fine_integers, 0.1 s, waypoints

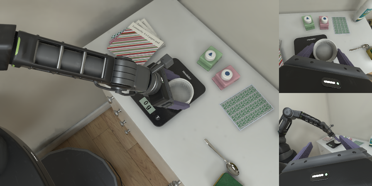R 333 -339 269, 54 84 -7, 84 -54 5, 110. L 659 -77 80, 55 -25 -80, -41 -91 0, 88. Camera 420 -261 795, 18 34 -92, 79 -61 -7
33308,-33887,26911,-16738,-9635,-16066,11000,65928,-7743,8007,27889,-5980,9386,8830

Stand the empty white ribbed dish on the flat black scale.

33306,-33953,26883,-16740,-9648,-16078,11000,67047,-4273,7532,28215,-5236,9466,7700
